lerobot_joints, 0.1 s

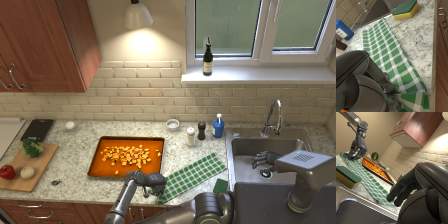R joints 14 4 100 74 -82 -63, 545 -39 988, 11 60 -79, 15 78 61, 40, tips 18 26 148, 25 84 149, 5 84 149, -15 85 145, -33 88 130. L joints -14 63 106 91 -58 -53, 402 514 935, 1 -1 -100, -59 81 -1, 0, tips 18 -46 149, 26 -61 150, 5 -59 149, -15 -58 145, -33 -59 130. Torso joints 875. Camera -384 311 2292, 73 11 -68, 9 -99 -7
{"right_j1.pos": 14.3, "right_j2.pos": 3.8, "right_j3.pos": 100.4, "right_j4.pos": 74.4, "right_j5.pos": -82.3, "right_j6.pos": -62.5, "right_grip.pos": 35, "right_thumb_x.pos": 17.8, "right_thumb_y.pos": 26.4, "right_thumb_z.pos": 148.1, "right_index_x.pos": 25.1, "right_index_y.pos": 84.4, "right_index_z.pos": 149.4, "right_middle_x.pos": 4.7, "right_middle_y.pos": 84.5, "right_middle_z.pos": 149.4, "right_ring_x.pos": -14.7, "right_ring_y.pos": 85.1, "right_ring_z.pos": 144.9, "right_little_x.pos": -32.5, "right_little_y.pos": 87.9, "right_little_z.pos": 130.1, "left_j1.pos": -14.3, "left_j2.pos": 63.2, "left_j3.pos": 106.4, "left_j4.pos": 90.8, "left_j5.pos": -58.3, "left_j6.pos": -53.5, "left_grip.pos": 0, "left_thumb_x.pos": 17.6, "left_thumb_y.pos": -45.8, "left_thumb_z.pos": 148.9, "left_index_x.pos": 25.9, "left_index_y.pos": -60.6, "left_index_z.pos": 149.8, "left_middle_x.pos": 4.7, "left_middle_y.pos": -59.3, "left_middle_z.pos": 148.6, "left_ring_x.pos": -14.8, "left_ring_y.pos": -57.7, "left_ring_z.pos": 144.8, "left_little_x.pos": -33.0, "left_little_y.pos": -59.4, "left_little_z.pos": 129.8, "t1.pos": 874.7}

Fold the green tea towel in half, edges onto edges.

{"right_j1.pos": 14.3, "right_j2.pos": 3.8, "right_j3.pos": 100.4, "right_j4.pos": 74.4, "right_j5.pos": -82.3, "right_j6.pos": -62.6, "right_grip.pos": 35, "right_thumb_x.pos": 17.9, "right_thumb_y.pos": 26.6, "right_thumb_z.pos": 147.9, "right_index_x.pos": 25.1, "right_index_y.pos": 84.5, "right_index_z.pos": 149.4, "right_middle_x.pos": 4.7, "right_middle_y.pos": 84.0, "right_middle_z.pos": 149.5, "right_ring_x.pos": -14.6, "right_ring_y.pos": 85.2, "right_ring_z.pos": 145.2, "right_little_x.pos": -32.4, "right_little_y.pos": 88.1, "right_little_z.pos": 130.1, "left_j1.pos": -14.2, "left_j2.pos": 63.2, "left_j3.pos": 106.4, "left_j4.pos": 90.8, "left_j5.pos": -58.4, "left_j6.pos": -53.4, "left_grip.pos": 0, "left_thumb_x.pos": 18.6, "left_thumb_y.pos": -55.8, "left_thumb_z.pos": 145.9, "left_index_x.pos": 24.9, "left_index_y.pos": -55.6, "left_index_z.pos": 147.8, "left_middle_x.pos": 4.7, "left_middle_y.pos": -60.3, "left_middle_z.pos": 148.6, "left_ring_x.pos": -14.8, "left_ring_y.pos": -60.7, "left_ring_z.pos": 144.8, "left_little_x.pos": -34.0, "left_little_y.pos": -62.4, "left_little_z.pos": 130.8, "t1.pos": 874.7}
